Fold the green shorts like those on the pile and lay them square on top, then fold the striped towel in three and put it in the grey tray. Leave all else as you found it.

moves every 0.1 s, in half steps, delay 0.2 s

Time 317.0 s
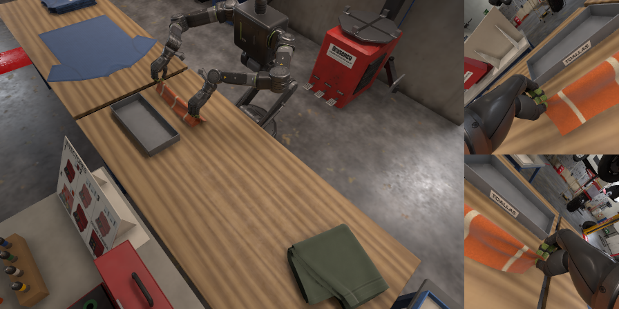C554 R410749560489599499427491432005t516538623i521559625m504558625r488554622l472556609e432716657 L465748498492600495578509562001t516457622i521441625m504441624r488445622l472443609e564692499

R489470488496498505500 L486472488496500505500m500502500
R488474490496500505500 L488474490497500503500
R488476490e499484492 L489474491497500503500
R492482494497500503500 L491480495i500508497m500502499
Lr500501500
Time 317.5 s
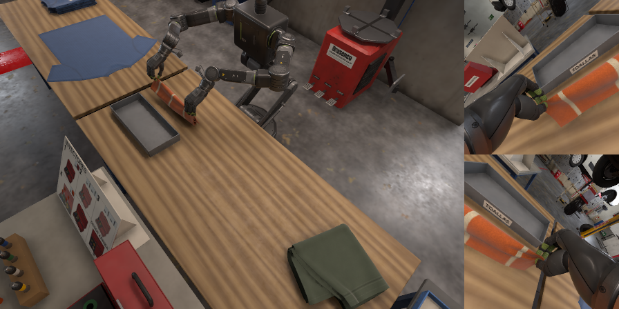C554 R407743556486599496428487432005t516538623i521559625m504558625r488554622l472556609e432713654 L461742495489599492578513561001t516457622i521441625m504441625r488446622l472444609e563690500

L502498501499500502500
hold
hold
hold
hold
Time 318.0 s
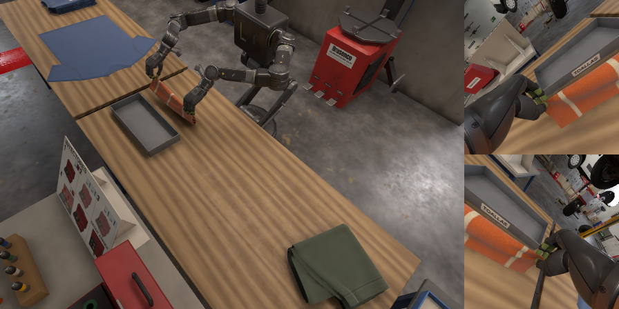C554 R406742556485599496428486432005t516538623i521559625m504558625r488554622l472556609e432712654 L460741494488599491578515561001t516457622i521441625m504442624r488446622l472444609e563690500

hold
hold
hold
hold
hold
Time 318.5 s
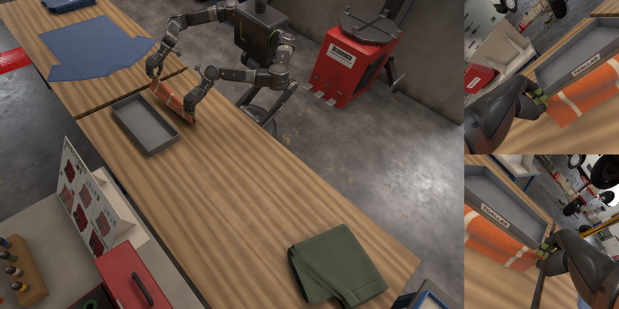C554 R406742556485599496428486432005t516538623i521559625m504558625r488554622l472556609e432712654 L460741494488599492578515561001t516457622i521441625m504442624r488447622l472444609e563690500

hold
hold
hold
R500486500 L500488500
R497476500 L498478499
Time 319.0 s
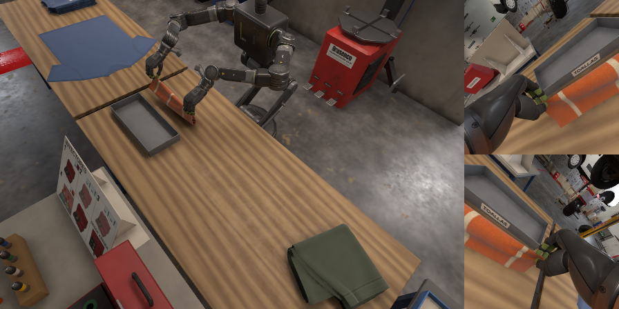C554 R406742556485599496428486432005t516538623i521559625m504558625r488554622l472556609e432712654 L460741494488599492578515561001t516457622i521441625m504442624r488447622l472444609e563690500

R496470499499500502500 L497470497
R495470496 L497470497499500502500e495480503
R494470495 L494468495e495482503
R492470494499500502500 L494468492499500502500
R490470494 L492470491499500502500
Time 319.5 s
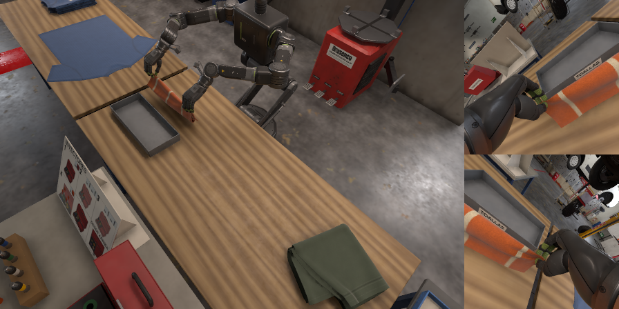C554 R405736555485599495428486432005t516539623i521559625m504558625r488554622l472556609e432710653 L459735493487599491578515561001t516457622i521441625m504442624r488447622l472444609e562686501

R488472490 L491470489
R486474488499500502500 L488474487499500502500
R483474486 L483476486499500502500
R480476486497500500500 L482478484
R480480483 L482478484499500502500
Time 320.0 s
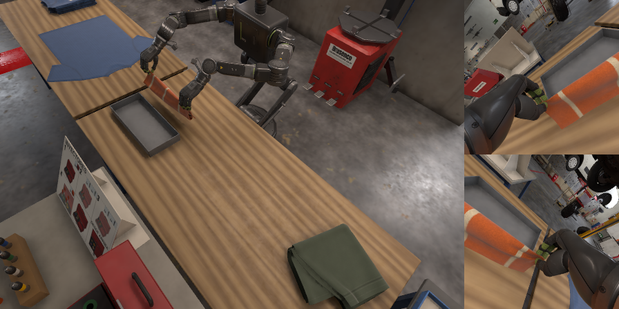C554 R401729552483598495429484432005t516539623i521559625m504558625r488554622l472556609e432706649 L455728490487599490577517561001t516457622i521441625m504442624r488447622l472444609e560685501

R483484483499500502500 L483482486
R486486486 L485486487499500502500
R491490492
R498494499499500502500
hold
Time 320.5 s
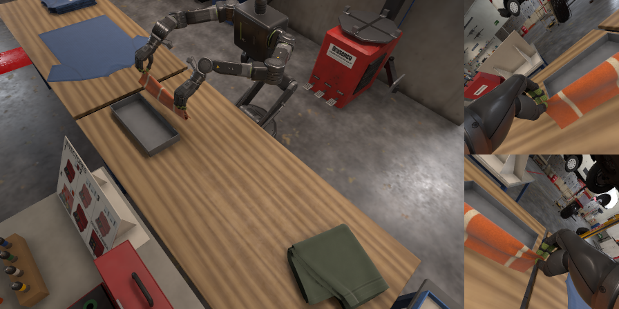C554 R397726548483598494429484432005t516539623i521559625m504558625r488554622l472556609e433704644 L451725486486598490577517561001t516457622i521441625m504442624r488447622l472444609e556684503

L502496501
hold
hold
hold
hold
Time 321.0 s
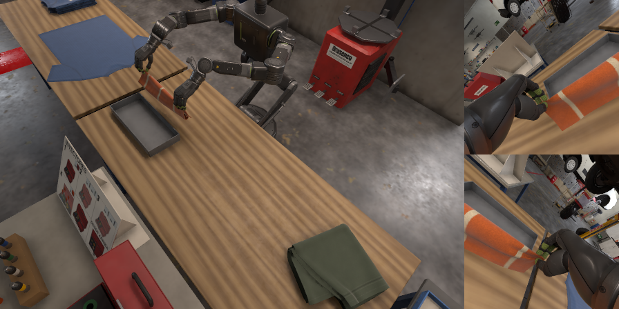C554 R397725548483598494429483432005t516539623i521559625m504558625r488554622l472556609e433704644 L451724486486598490577518561001t516457622i521441625m504442624r488447622l472444609e556684503

hold
hold
hold
hold
hold
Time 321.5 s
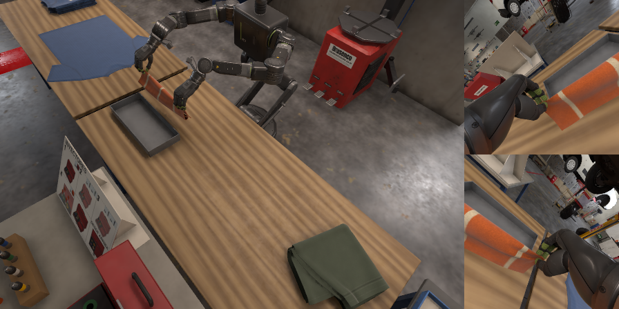C554 R397725548483598494429483432005t516539623i521559625m504558625r488554622l472556609e433704644 L451724486486598490577518561001t516457622i521441625m504442624r488447622l472444609e556684503

hold
hold
hold
hold
B502500500
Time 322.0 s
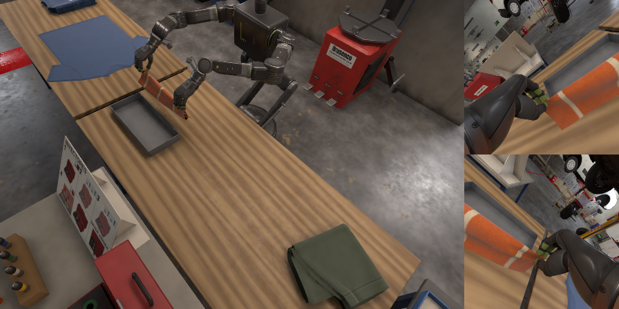C554 R397725548483598494429483432005t516539623i521559625m504558625r488554622l472556609e433704644 L451724486486598490577518561001t516457622i521441625m504442624r488447622l472444609e556684503

B511500500
B525500500
B537500500
B544500500
B543500500
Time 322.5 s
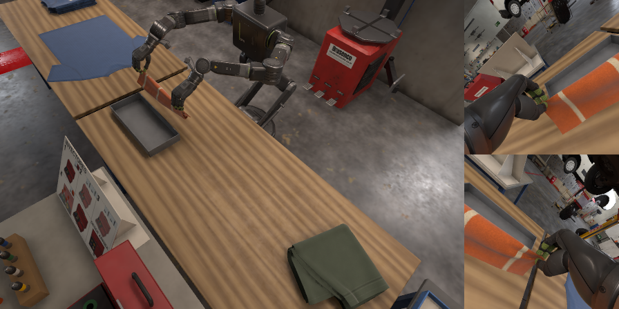C554 R391725543482598493429483432005t516539623i521559625m504558625r488554622l472556609e426704639 L445724481485598489577518561001t516457622i521441625m504442624r488447622l472444609e549684497

B536500500
B523500500
hold
hold
hold
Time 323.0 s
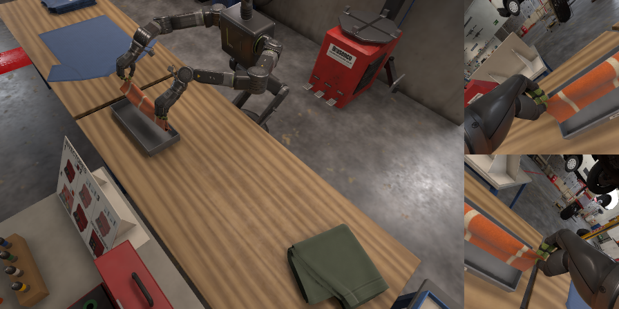C554 R377726532483598494429483432005t516539623i521559625m504558625r488554622l472556609e414704630 L432725470486599490577517561001t516457622i521441625m504442624r488447622l472444609e538684487

hold
hold
hold
hold
hold
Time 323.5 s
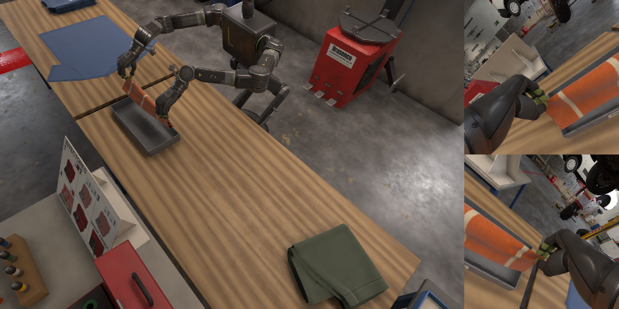C554 R378726532483598494429483432005t516539623i521559625m504558625r488554622l472556609e414704629 L432725470486598490577517561001t516457622i521441625m504442624r488447622l472444609e538684488

hold
hold
hold
hold
hold
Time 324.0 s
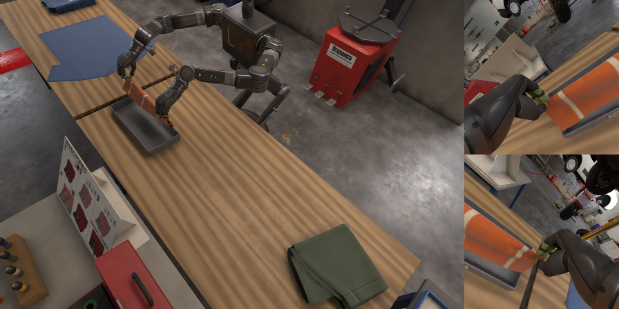C554 R378725533483598494429483432005t516539623i521559625m504558625r488554622l472556609e414704629 L433724471486598490577518561001t516457622i521441625m504442624r488447622l472444609e538684488

hold
hold
hold
hold
hold
